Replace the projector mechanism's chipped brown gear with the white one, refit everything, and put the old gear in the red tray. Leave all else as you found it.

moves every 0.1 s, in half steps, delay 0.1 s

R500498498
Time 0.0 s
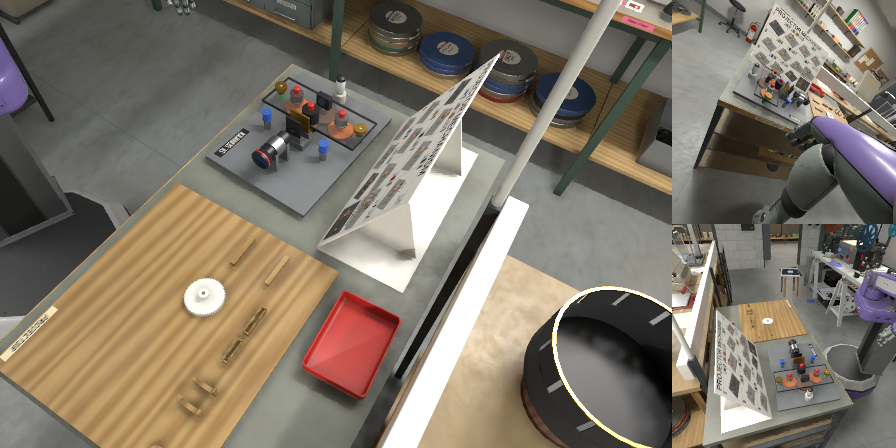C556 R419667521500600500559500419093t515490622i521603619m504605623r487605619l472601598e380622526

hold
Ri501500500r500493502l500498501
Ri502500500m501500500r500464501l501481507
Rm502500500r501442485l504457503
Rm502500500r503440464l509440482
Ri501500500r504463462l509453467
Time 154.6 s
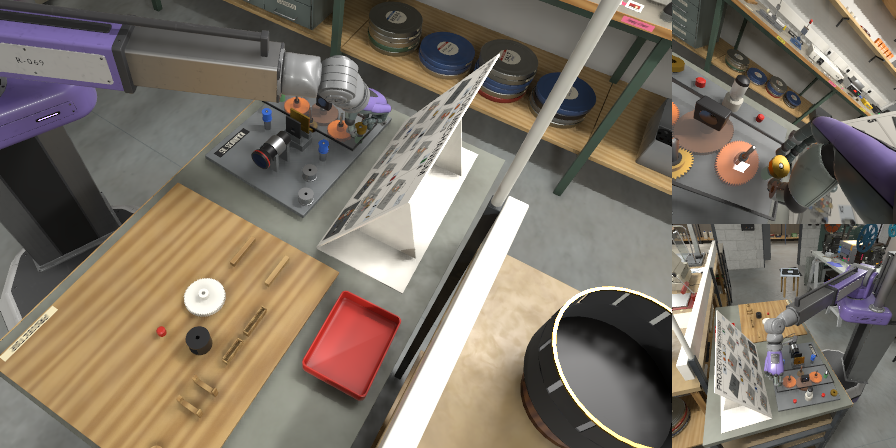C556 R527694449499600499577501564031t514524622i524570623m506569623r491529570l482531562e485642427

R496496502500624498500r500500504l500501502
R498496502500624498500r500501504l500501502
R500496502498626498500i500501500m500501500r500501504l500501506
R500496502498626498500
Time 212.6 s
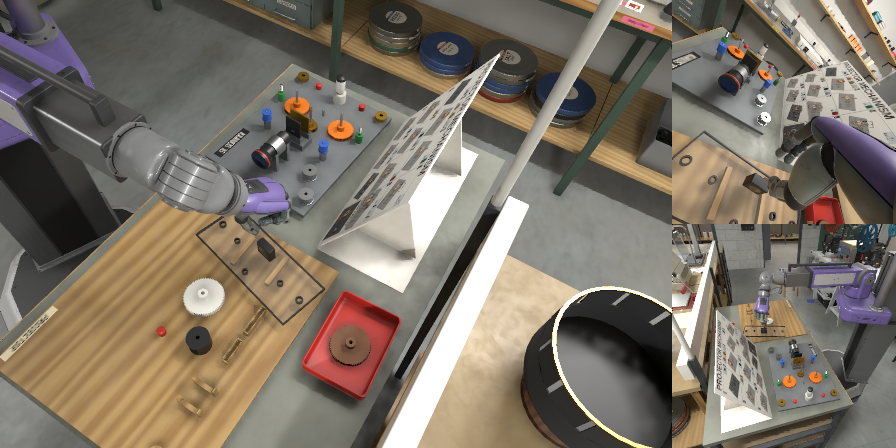C556 R480682372506600494574500567026t515527622i524568623m506568623r492531578l482532570e437631368

R498532494500496500500
R498514500
R498502502
hold
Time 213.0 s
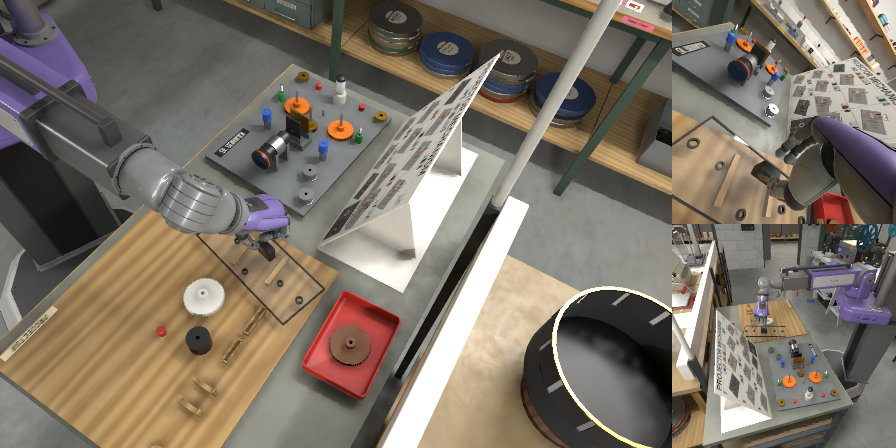C556 R480688370506600494572500569026t515527622i524568623m506568623r492531578l482532570e438637365

R498498502
hold
hold
R500506502
R500516502
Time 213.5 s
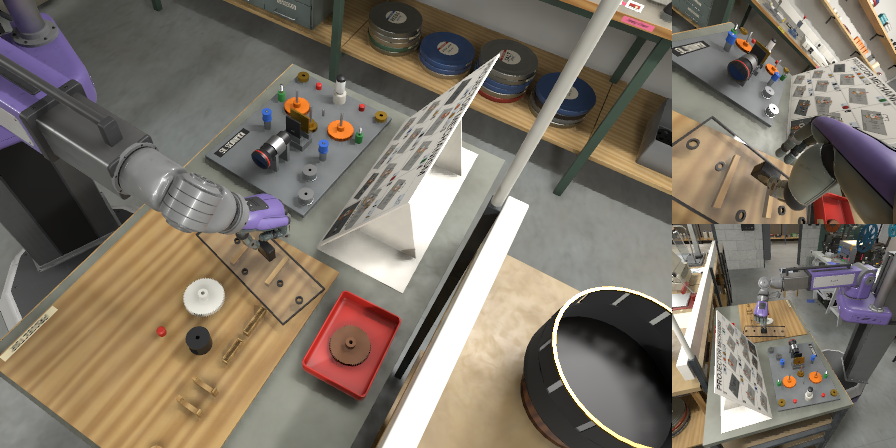C556 R480688371506600494572500569026t515527622i524568623m506568623r492531578l482532570e438637365

R498526502500498500500
R496528500t500502500m500499500
R498526500500498500500t500506500i500497500m500496500
R498522500
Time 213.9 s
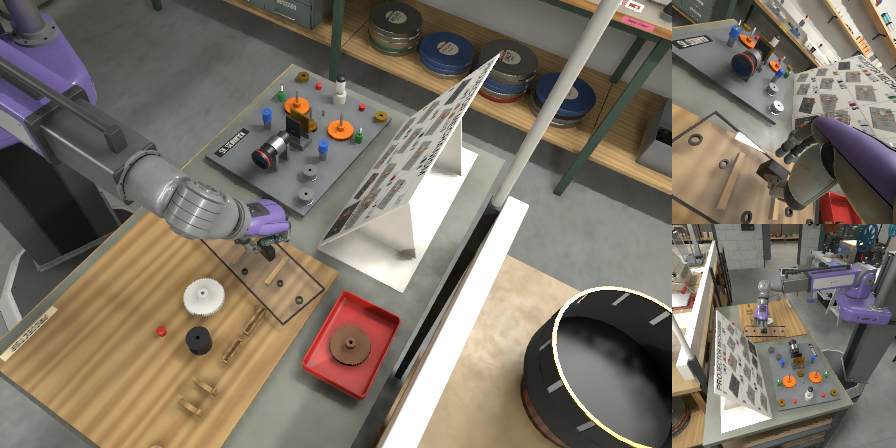C556 R480693371506600494572500570025t515528622i524568623m506567623r492531578l482532570e438641365

R498514500t500505500i500497500m500496500
Rt499500500i500497500m500496500
Ri500497500m500496500
Rt500499499i500497500m500496500
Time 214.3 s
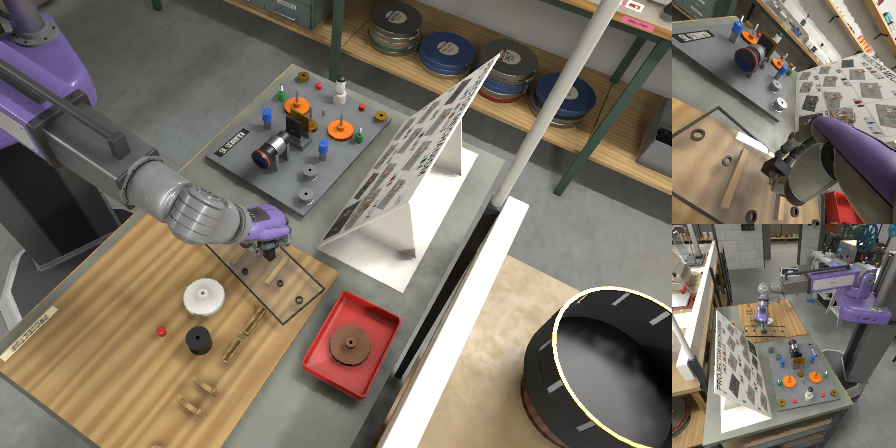C556 R480696371506600494571500570017t515531622i524564623m506562623r492531578l482532570e439644365

Ri500496499m500496500
Rm500501500
R498498500m500501500
R498496500
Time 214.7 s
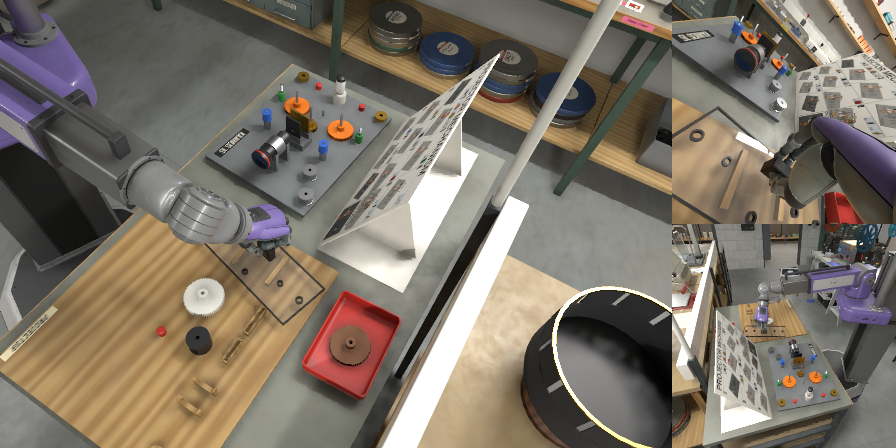C556 R480696371506600494571500570015t515530622i524560622m506561623r492531578l482532570e439644365

R498490500t500502500i500504501m500498500
R496480498t501508498i499501500m500495498r500499498l501500499
R496470498t501513496i499497499m500493497r500499496l502499496
R498464498t501514495i499495499m499492497
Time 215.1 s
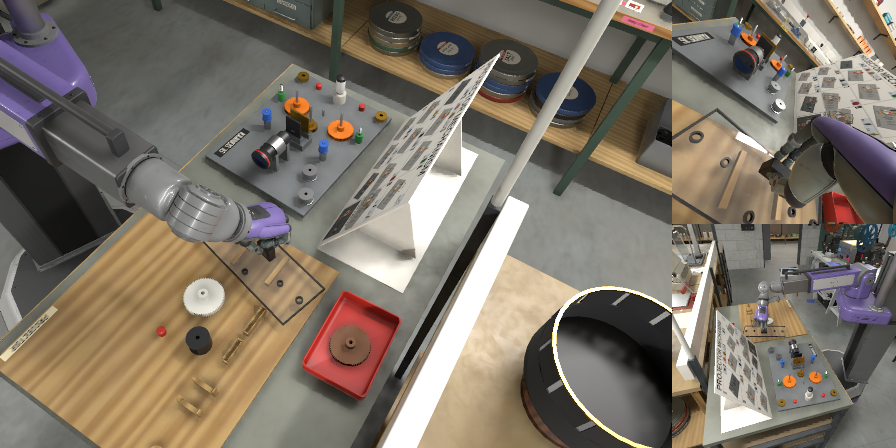C556 R480694371506600494571500570014t515532622i523562622m507560623r492531577l482532570e439642365

R500460498i499495499r500499496l502499496
R500464500t501513495r500499496l501499496
R498474500m500492497r500499496l501499496
Ri500495499r500499496l501499496
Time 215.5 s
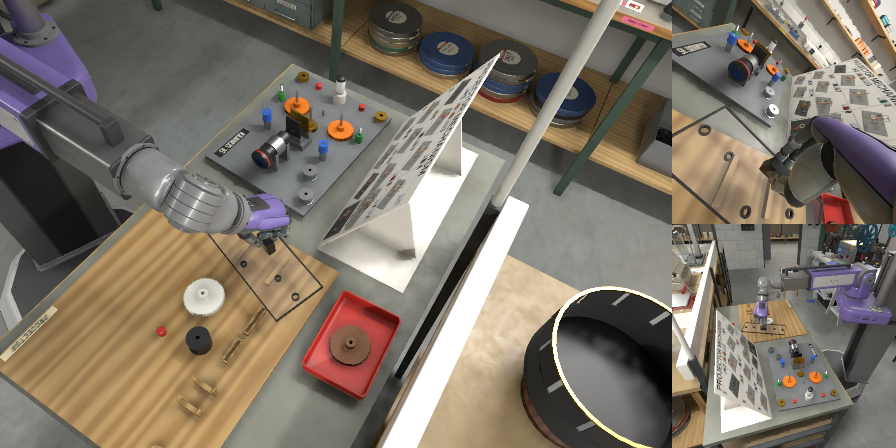C556 R480688371506600494571500570012t516533621i523561622m506559623r492530573l483530564e439637365

Rt500513496r500499496l501500497
Rr500499496l501500498
Rr500499496l500501498
R498486502500498500500
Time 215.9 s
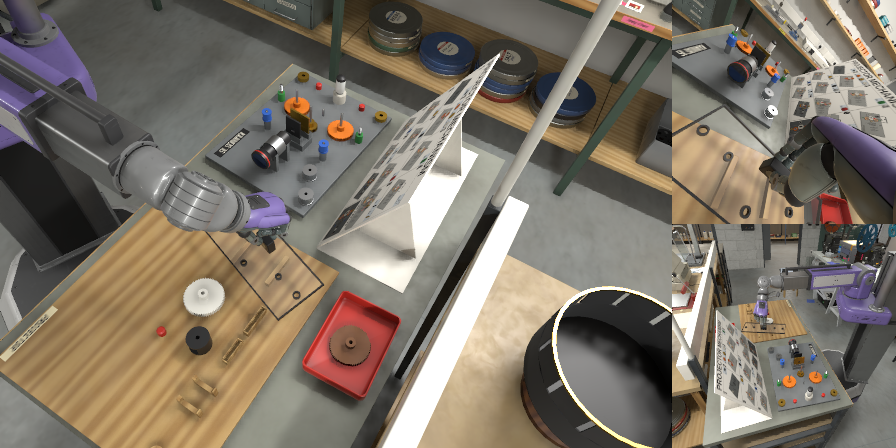C556 R480687371506600494571500570012t516533622i523560622m507559623r492528569l484530560e439636365

R498466502t499513495r500500496l500501499
R495438510500496500500
R492414523498494500500
R490414547498492500500
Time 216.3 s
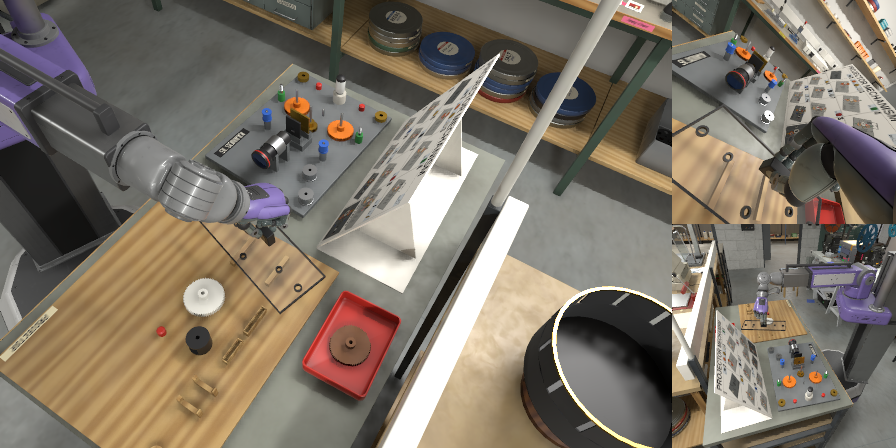C556 R480679372506600494570500571012t516533622i523560622m507559623r492528566l483531558e439632365

R488442575498494502500
R494474599498496502500m499492496r499501498l500500499
R509490610498494502500
R521496613498494500500
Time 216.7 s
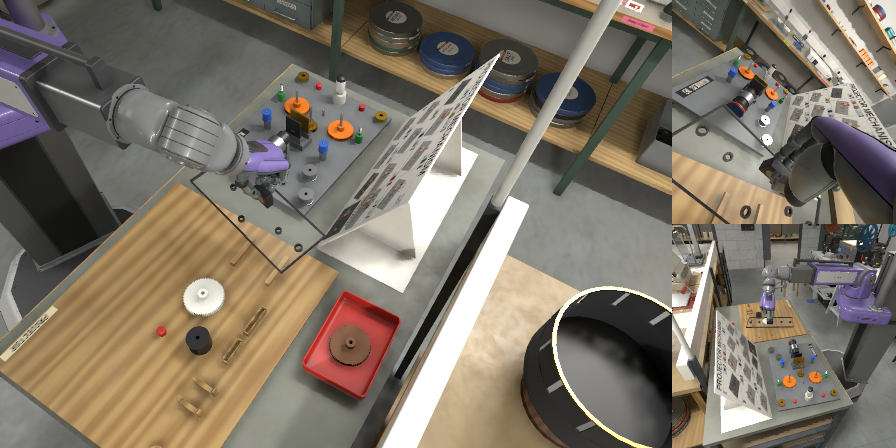C556 R479670387505600492567502574012t515533622i523560622m506559623r492529565l483531557e438622376

R525498610498492500500
R527500610498492500500
R529500610498492500500
R533500612500492500500
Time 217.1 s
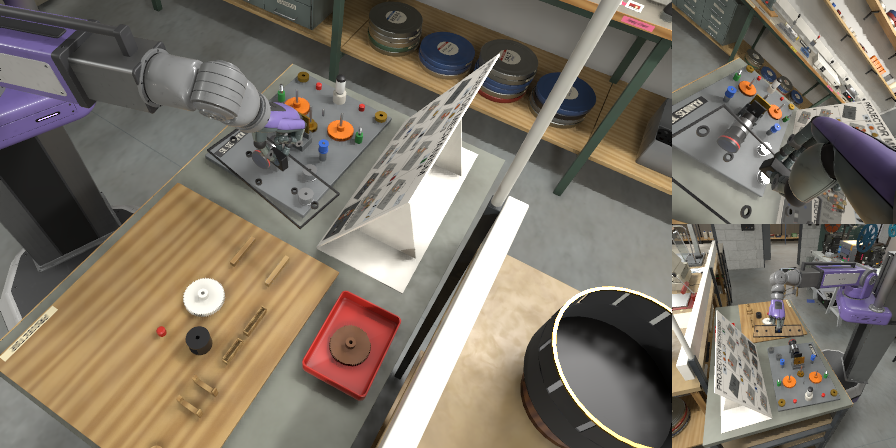C556 R485670409505599491563504577012t515533622i523560622m506559623r492529564l483531556e443621395

R535500616500492500500
R537500613498492500500
R537500611498492500500
R536498607498492500500
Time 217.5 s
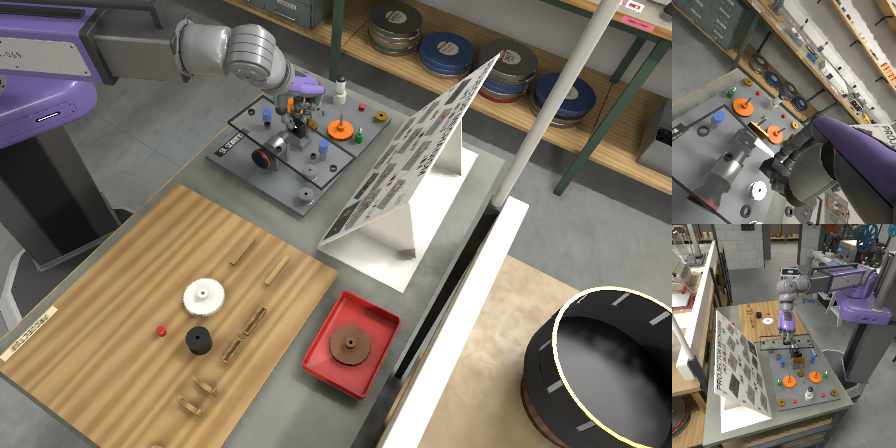C556 R492671431505599489559506580012t515533622i523560622m506559623r492529564l483531556e451621413

R538498603498492500500
R538496605498492500500
R536496607500492500500
R530500602500492500500
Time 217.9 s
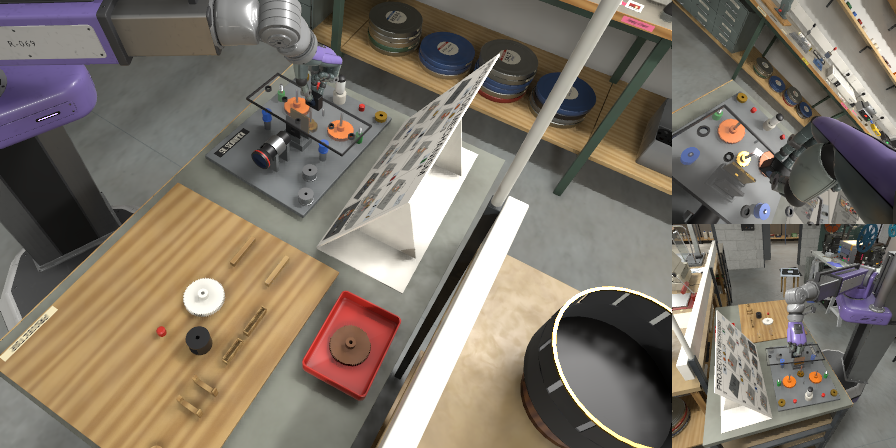C556 R500671452504599487555508583012t515533622i523560622m506559623r492529564l483531556e460621430

R527510592500492498500
R519518567498492498500
R511524539500494500500
R503520516500496500500
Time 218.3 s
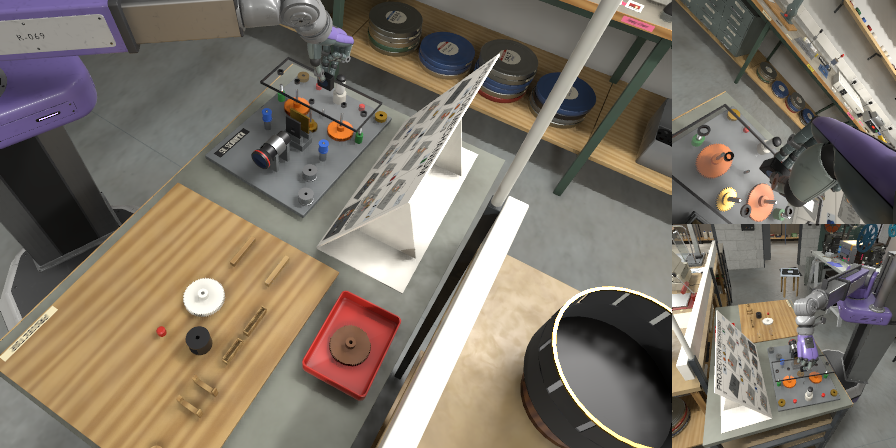C556 R506674468505599487550509586012t515533622i523560622m506559623r492529564l483531556e467622445

R498510504
hold
hold
hold
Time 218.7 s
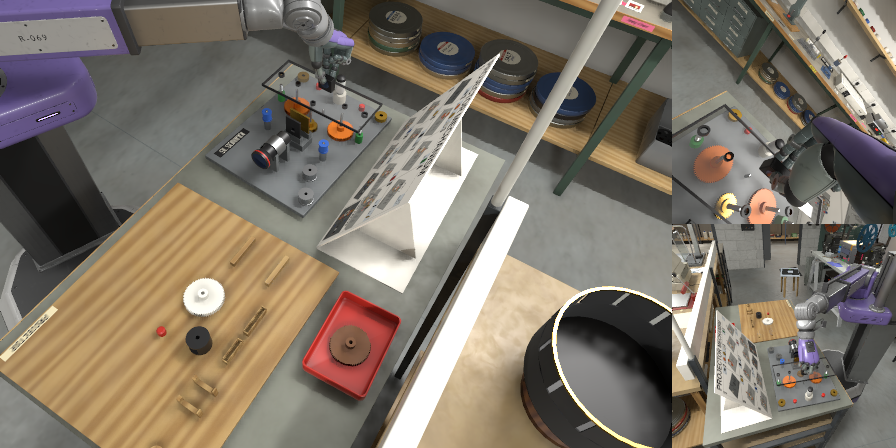C556 R506676469505599487549509587012t515533622i523560622m506559623r492529564l483531556e468625447

R498498500
Rt499513495m500493497r500500498
hold
hold
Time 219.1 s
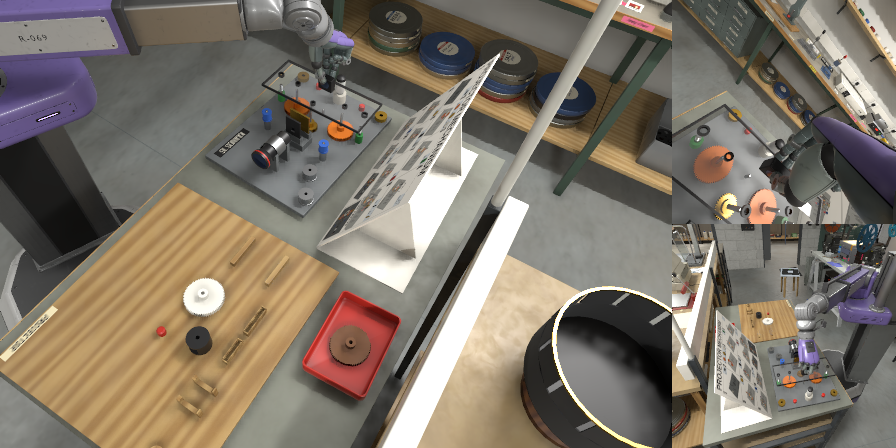C556 R506676469505599487549509587012t515533622i523560622m506559623r492529564l483531556e468625447

R496498502498502502500
R496500504496504504500
R496502506496504504500
R498502502
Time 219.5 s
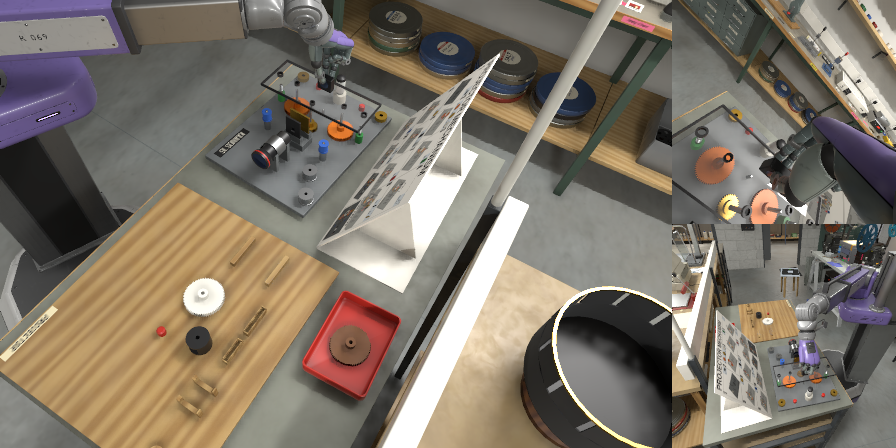C556 R506677470503599486550511586012t515533622i523560622m507559623r492529564l483531556e468625448

R498504500
R500504498
R498504498
R498502498
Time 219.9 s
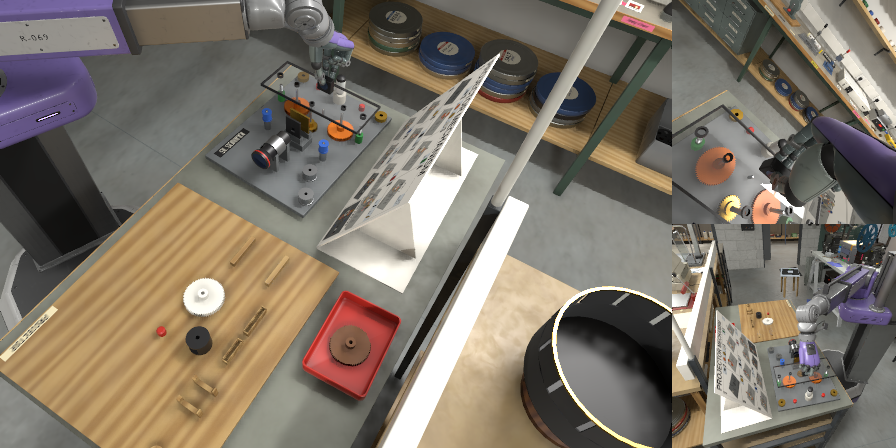C556 R506678470503599485551512585012t515533622i523560622m507559623r492529564l483531556e468626449

R496502498
R498504498
R496506498
R496506498
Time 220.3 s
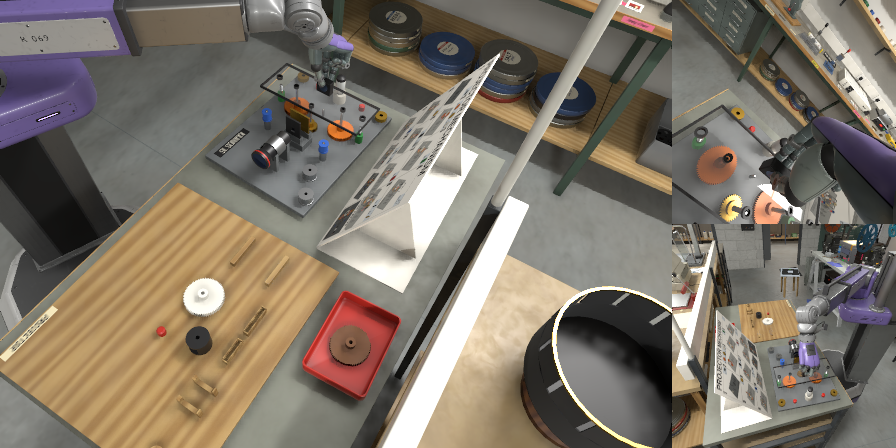C556 R505679470503599485551512585012t515533622i523560622m507559623r492529564l483531556e468627449

R496506498
R498504498
R498504500
R496504500
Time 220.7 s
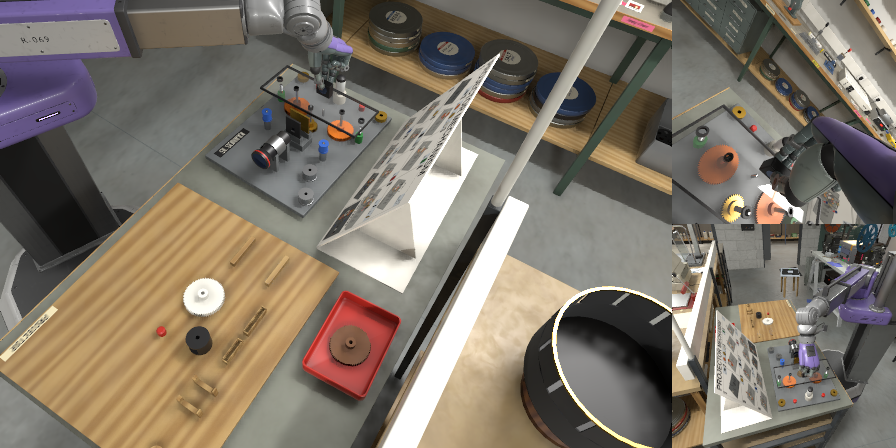C556 R505681470503599485551511585012t515533621i523561622m507559623r492529564l483531556e468629448

hold
R496502498t501512496i499494498r500500499l501500501
hold
hold
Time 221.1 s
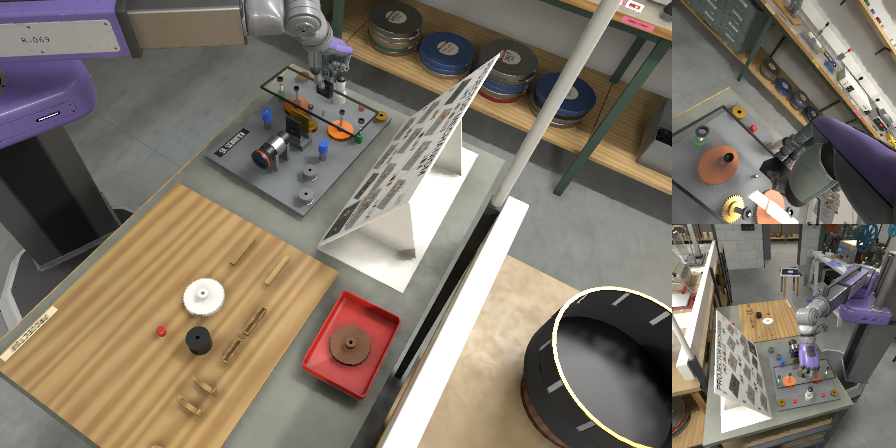C556 R505681470503599485551511585011t514534621i523561622m507560623r492529564l483531556e468629449

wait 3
R498492498
R498484498
R498478500
R498476500
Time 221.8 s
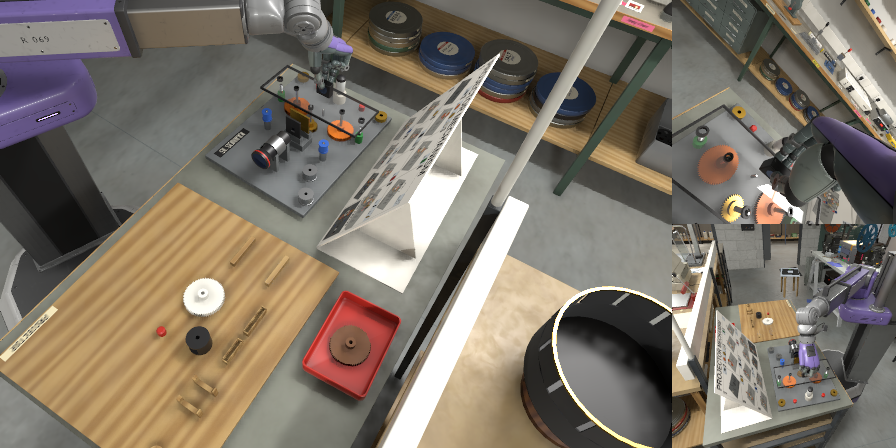C556 R505680470503599485551512585012t515533622i523561622m507560623r492529564l483531556e468628449

R498476500
R498478500
R498482500
hold
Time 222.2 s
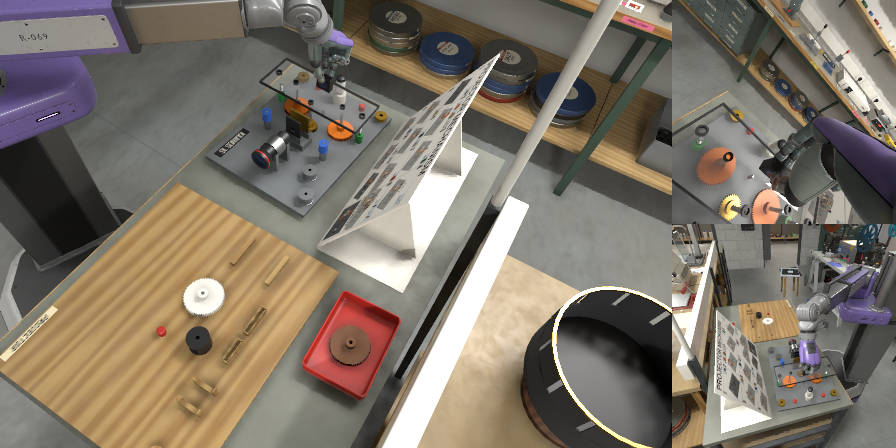C556 R505676470503599485551512585012t515533622i523560622m507560623r492529564l483531556e468625449

R500492498
hold
R498496498
hold
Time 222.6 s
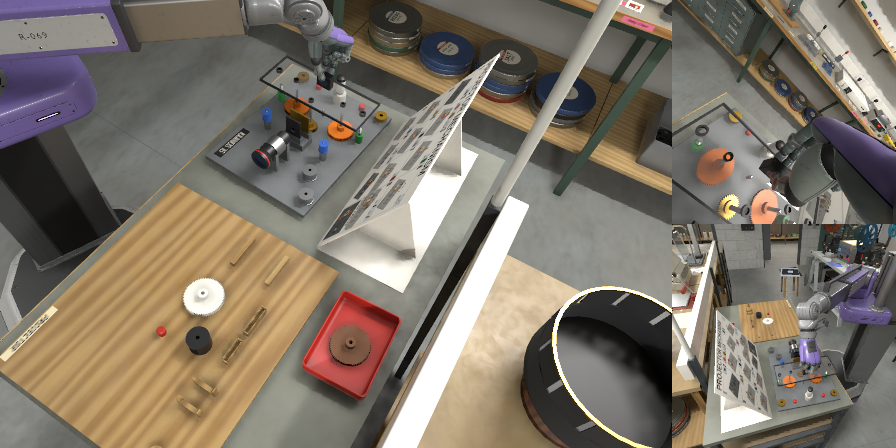C556 R505675470503599485551512585012t515533622i523560622m507560623r492529564l483531556e468624449

hold
R498496500
hold
hold
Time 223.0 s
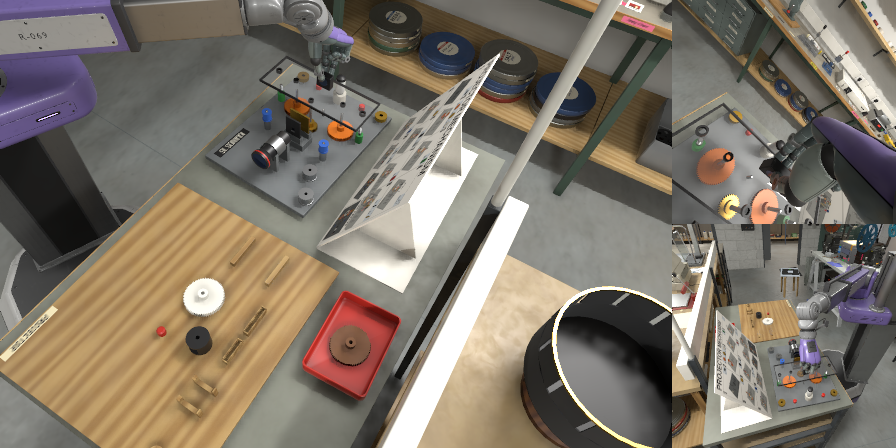C556 R505675470503599485551511585012t515533622i523560622m507560623r492529564l483531556e468624449

R495480486500502500500
R492464471500504500500
R481468435500506500500
R471486406498506500500
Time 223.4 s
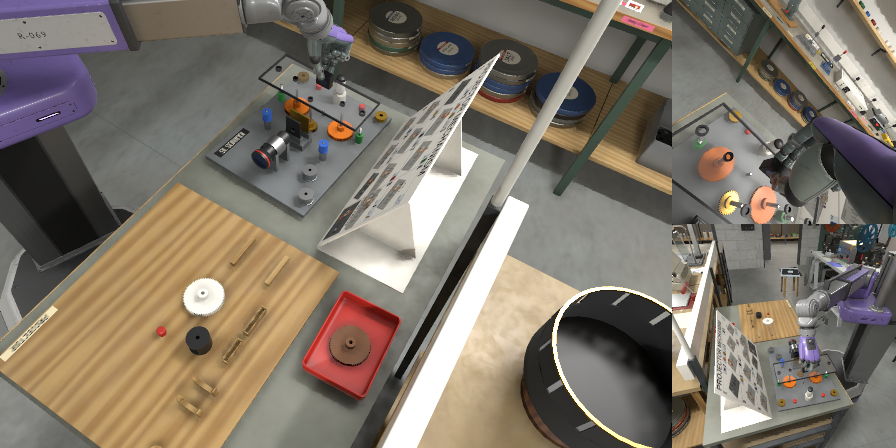C556 R505672468503599485552511585012t515533622i523560622m507560623r492529564l483531556e467621447

R463498385498508500500
R461500383498508498500
R461500385498508498500
R461498383498508500500
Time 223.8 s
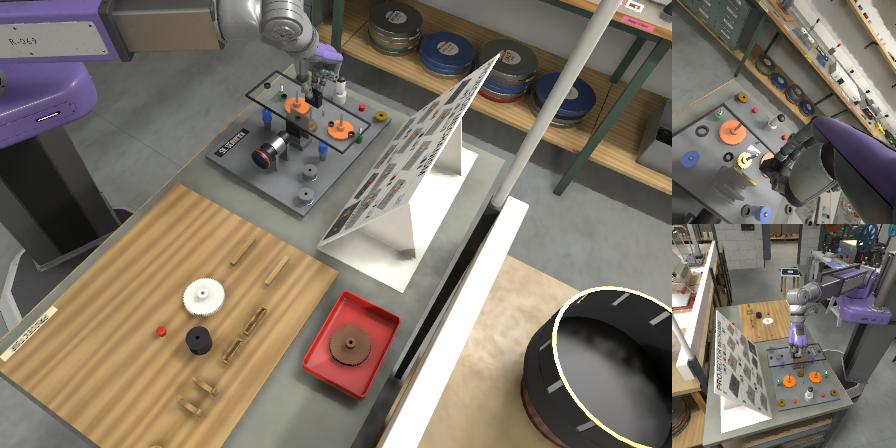C556 R498671448502599485556511582012t515533622i523560622m507560623r492529564l483531556e459620431

R463496385498508500500
R463494383498508500500
R461496383498508500500
R459496383498508500500
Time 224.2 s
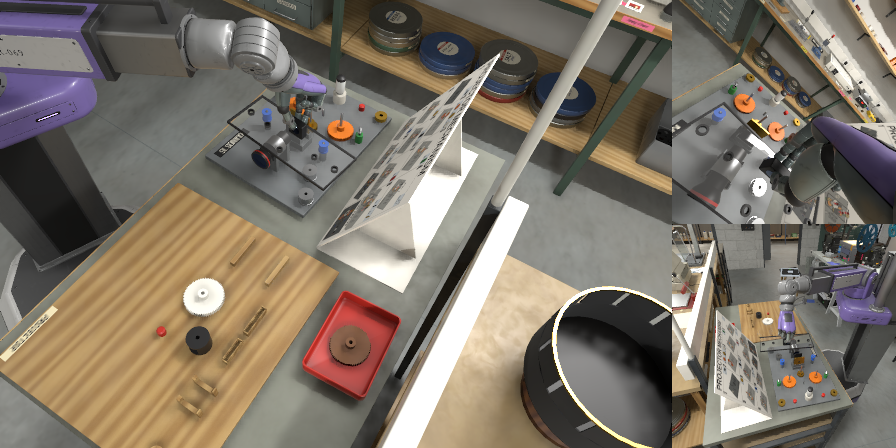C556 R491671425503599484560511579012t515533622i523560622m507560623r492529564l483531556e451621413

R459498381498508500500
R460498379496506500500t502513495
R464500378496506500500
R471500380498506500500
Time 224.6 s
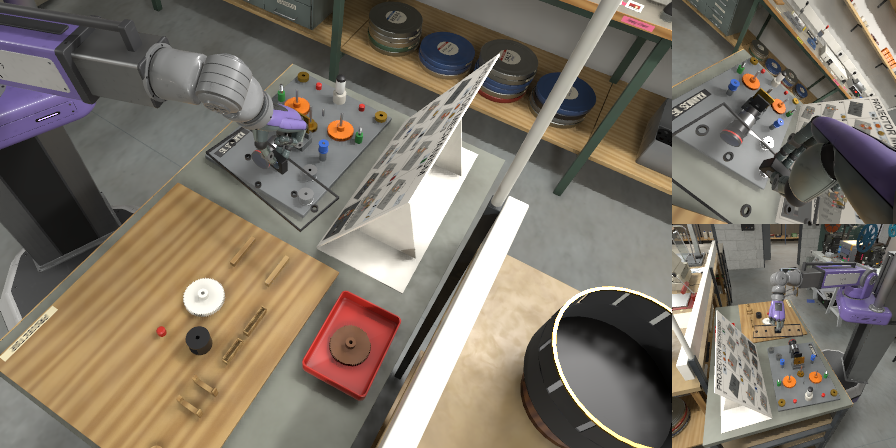C556 R483671402502599484564511576012t515533622i523560622m507559623r492529564l483531556e443621395

R481502383498506500500
R493510390498506500500
R500538418496506500500
R502566448
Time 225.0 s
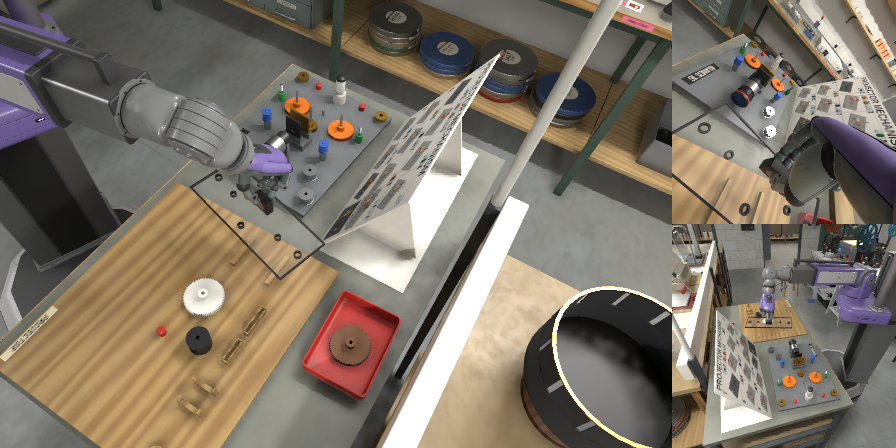C556 R479672379502599483567511573012t516533622i523560622m507559623r492529564l483531556e440622377

R502584476498504500500
R503582488
R502566496
R500548498t500510496i499496499m499495498
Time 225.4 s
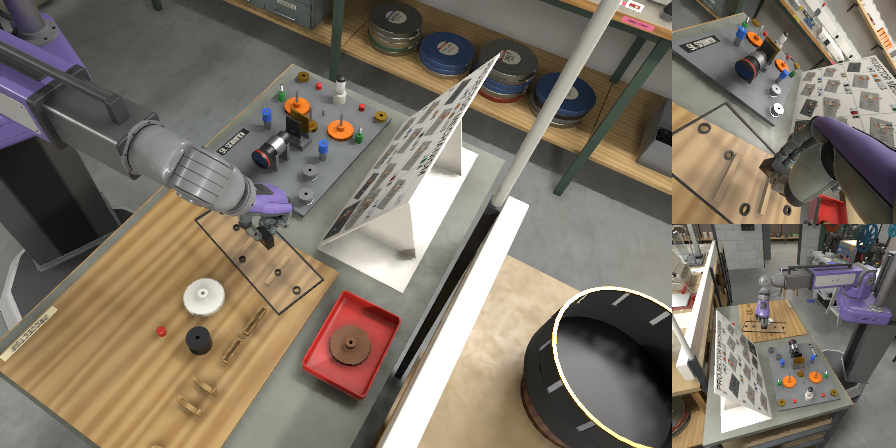C556 R480687372501598482569512571012t516533622i523560622m507559623r492529564l483531556e441634371

R498526498t500504499i500499500m500498500r500500499
R496510500t500499500i500501500m500501500r499500500l501500500
R496500500r499500500l500500499
Rt500499500i500501500m500501500r500500499l499500500
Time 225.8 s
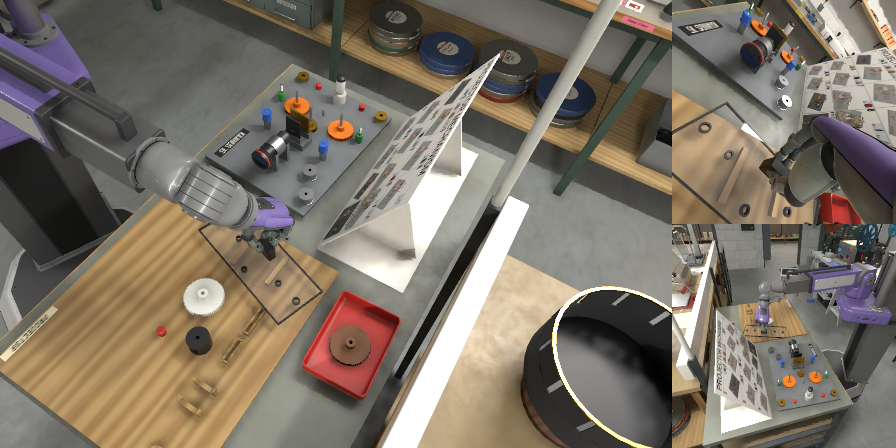C556 R480694372501598482569512571014t516532622i523562622m507560623r492529564l483531556e441640371

Rt500499500i500501500m500501500r501500500l500500501
Rt500497500i500503500m500503500
Rt500495500i500506500m500507499r500500503l501500504
Rt500496500m500506500l500500505
Rt500498500r499501508l500501509
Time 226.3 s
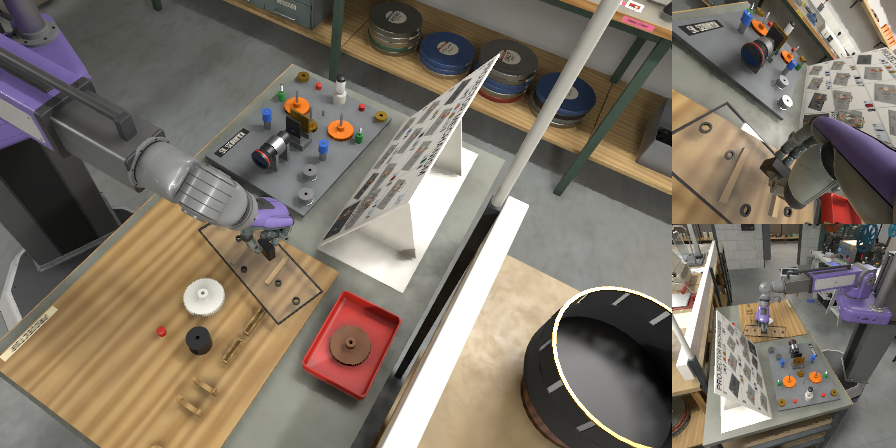C556 R480694372501598482569512571021t515529622i523565622m507564623r493529565l483531557e441640371

Ri500501501l500500505
Rl500500506
Ri500499500r500501503l500500505
Rr500501503
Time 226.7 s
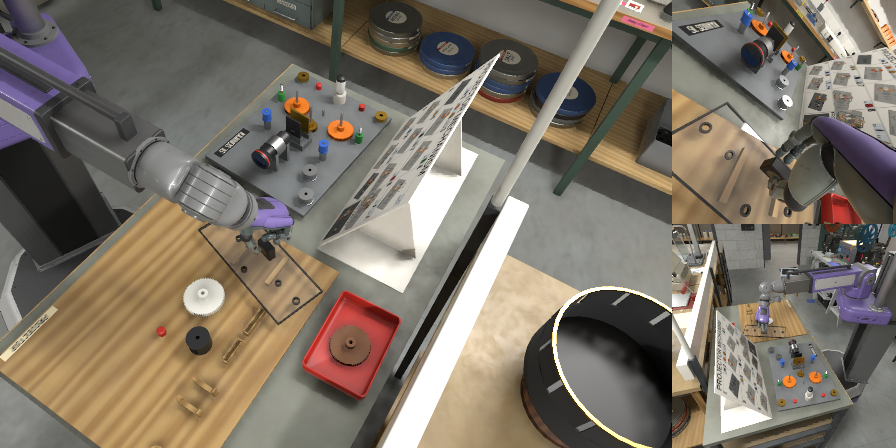C556 R480694372501598482569512571027t515527622i523569623m507568623r492530573l482531565e441640371

R496488496500504500500r500501503
R491468493502508500500r499501503l500501502
R474452480504514500500t500498500i501502500m500502500
R451448462510520499500l500501502
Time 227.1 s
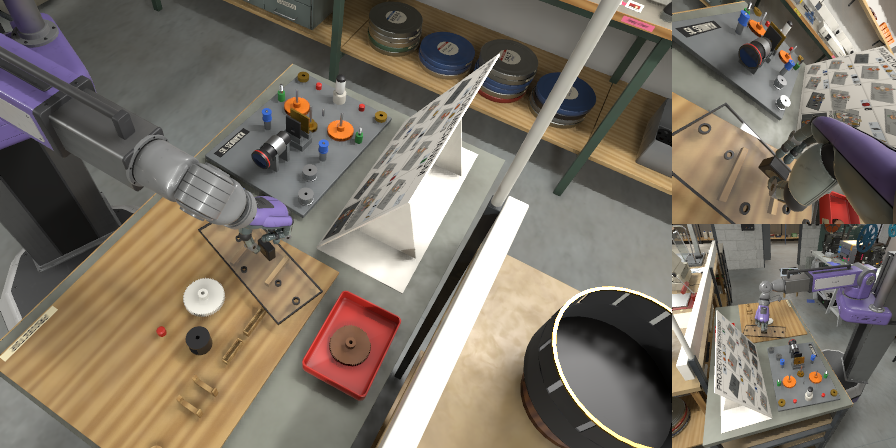C556 R480692371501598482571512569026t515527622i523568623m507568623r492531577l482531569e440638370

R431460443512524499500
R419478434516526499500i500501500
R418498430516526499500
R422514430514524499500
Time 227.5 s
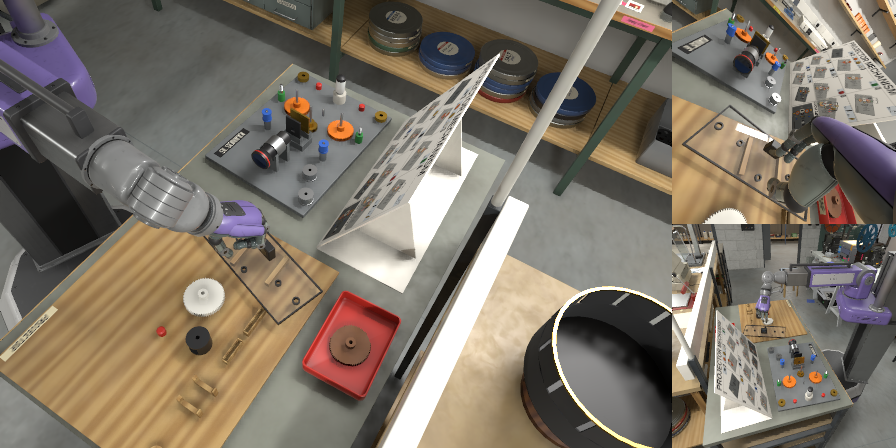C556 R468685362499599490581507559030t515525622i524570623m507570623r491531579l482532570e428633362

R435532441512522499500
R446548456508518499500
R466552473506514500500
R481546485502508500500
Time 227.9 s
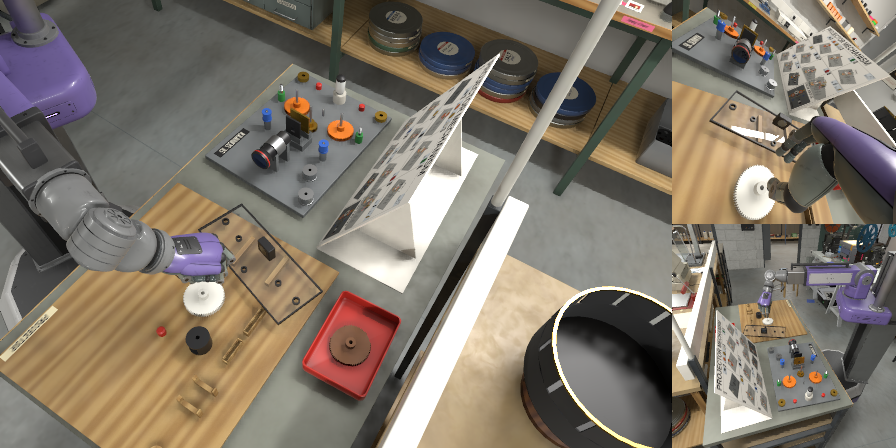C556 R455690351500600499589501546030t515525622i524570623m507570623r491531579l482532570e414639353

R492530495500504500500
R496514498
hold
R498498500
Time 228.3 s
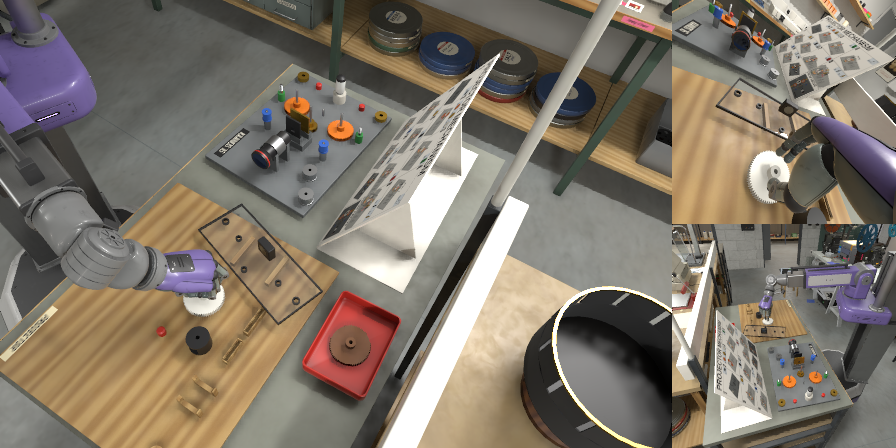C556 R453697349500600500590500543030t515525622i524570623m507570623r491531579l482532570e412645351

R498496500
hold
hold
hold
R500508500
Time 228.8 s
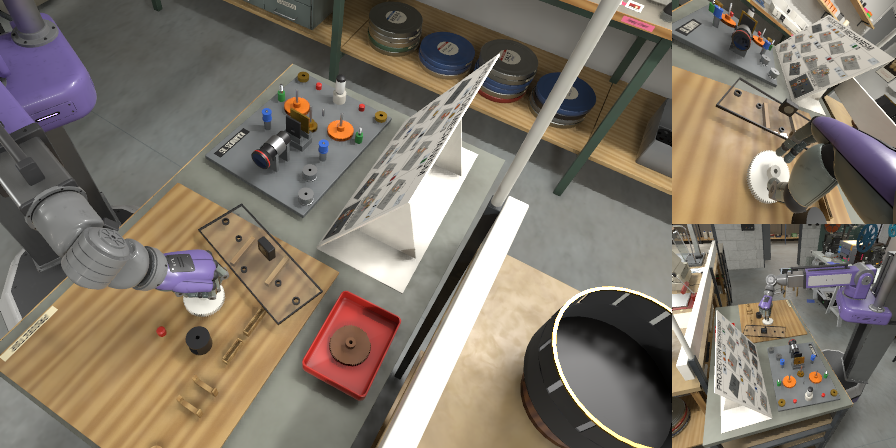C556 R453697349500600500590500543030t515525622i524570623m507570623r491531579l482532570e412644351

R502518498t500502500m500498500
R502522498t500505500i500497500m500494500
R500520498t500508500i500493500m500491500
R498512500t500510500i500491500m500494500
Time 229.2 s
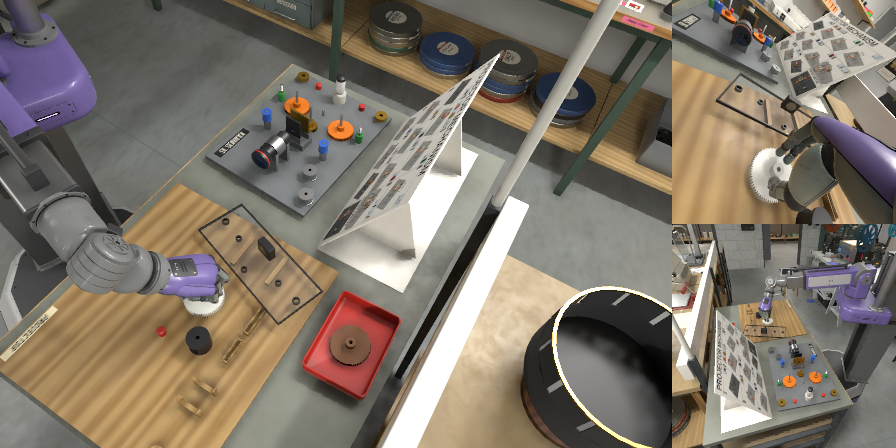C556 R453700349500600500590500543024t515528622i524568623m507566623r491531579l482532570e412647351

Rt500504500i500491499m500494500
Rt500499500i500496500
Ri500498500m500499500
hold
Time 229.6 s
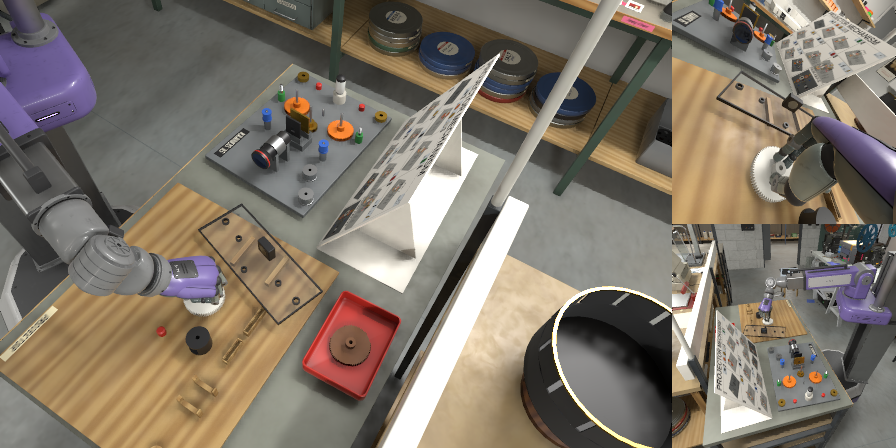C556 R453702349500600500590500543013t515532622i524560622m507560623r491531579l482532570e412648351

R498498498t500504499i499501500m499497499r500500499
R500484498t501511497i499498500m499493498r500499496l501500498
R500470500t501516494i499495498m499491496l502499496
R500460500t501516494i499493498m500491496r501499496
R498460500i499493498m500490496r501499496l502500496
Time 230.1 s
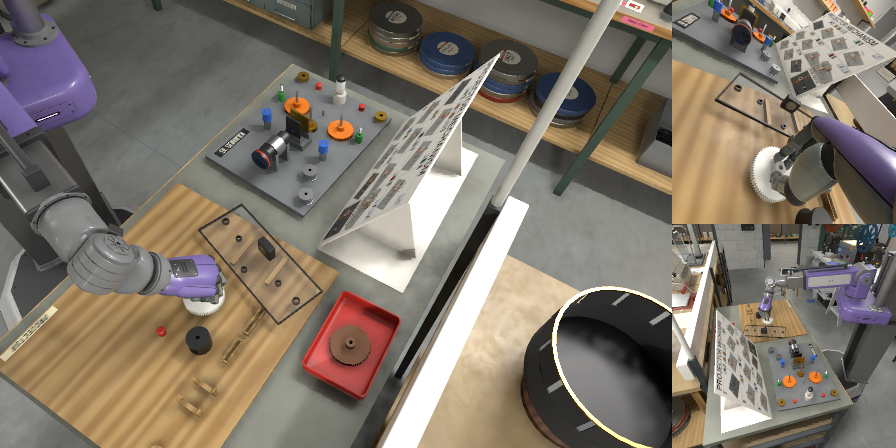C556 R454699348500600500590500543010t516534621i524559622m506559623r491531576l482531568e413646351

R498474498m500490496r500499496l502500496
Rr500499496l501499496
Rr500499496l501499496
R498498500
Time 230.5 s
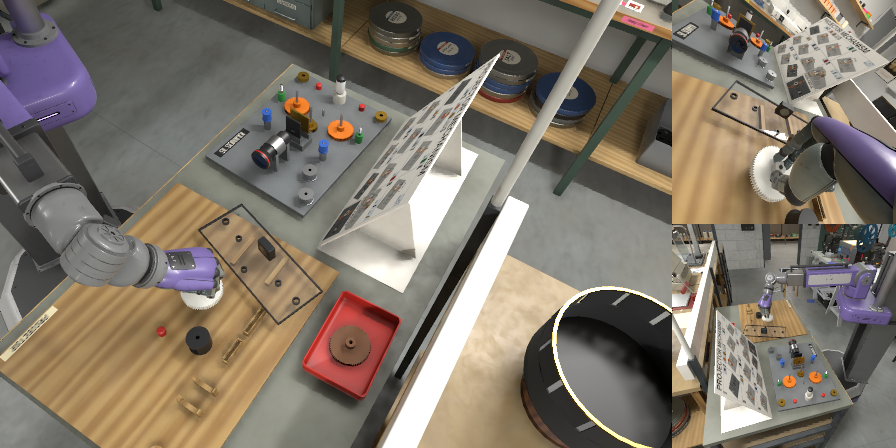C556 R454694348500600500590500543009t516535621i524559622m507558623r492530572l484531563e413642351

Rr500499496l500500498
R498486500
R500466500500502500500r500499496l500501498
R502438506
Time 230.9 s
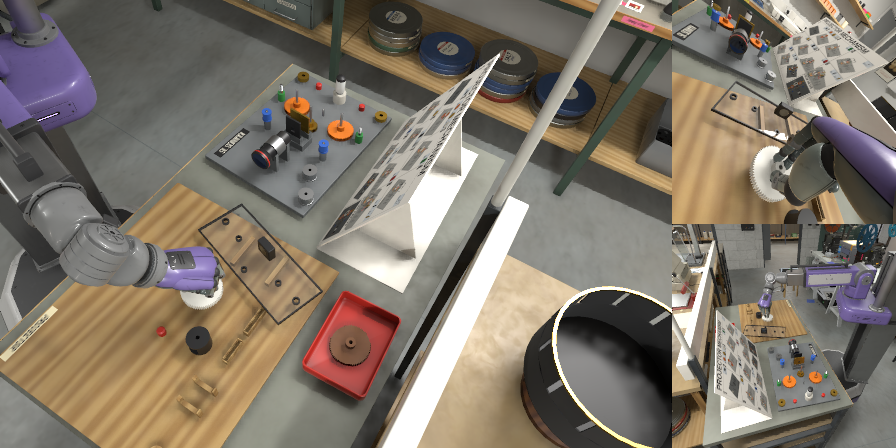C556 R454693348500600500590500543009t516535621i524559622m507558623r492528568l483530559e413642351

R505412516500504500500r500500496
R510400531500504500500
R520400545500506500500
R527412562502506500500
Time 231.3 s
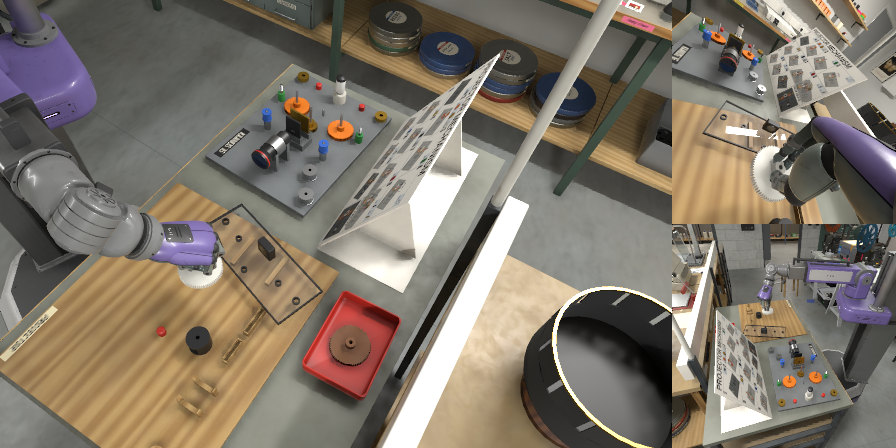C556 R456676352500600499591501540009t516535621i524559622m507558623r492528565l483531557e413630354

R532430580502506500500
R531450594500506498500
R532464604500506498500
R534476608t499514495m499490495r500501498
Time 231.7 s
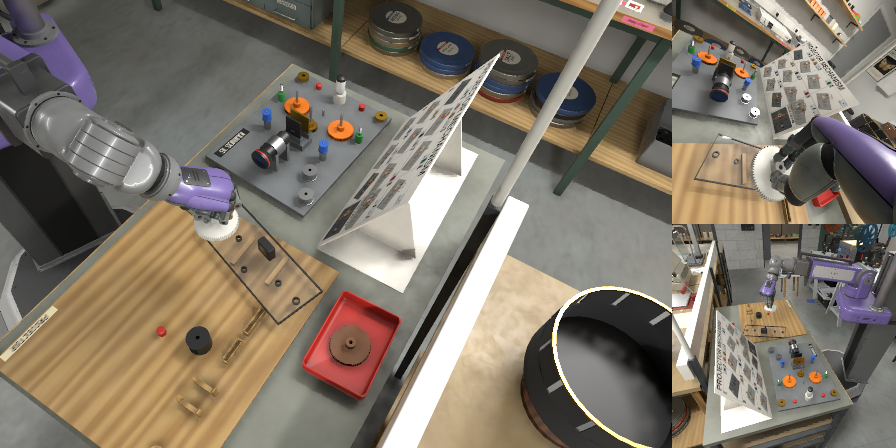C556 R462664368500600499593501536009t516535621i524559622m507558623r492528565l483531557e418618367

R541488611502504500500
R545496613502506500500
R545496611
R545496609502504498500
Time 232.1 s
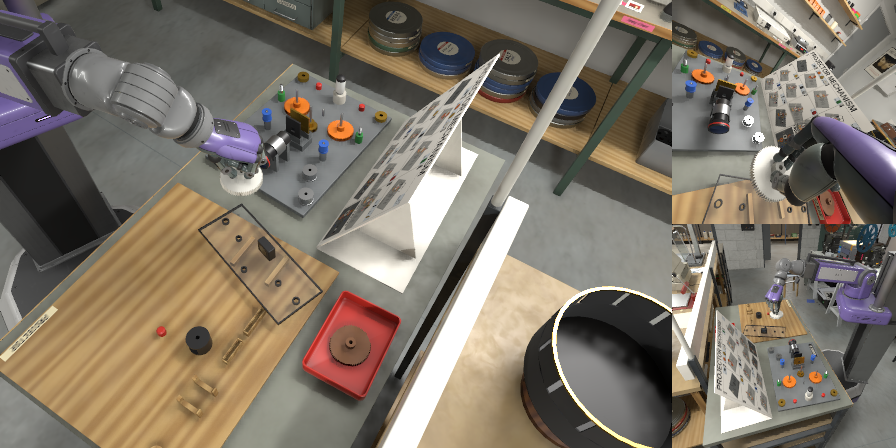C556 R471662390499600500594501533009t515534621i524558622m506558623r492529565l483531557e423616386

R545496609502504498500
R545498609500506498500
R542496607
R540496603502504498500
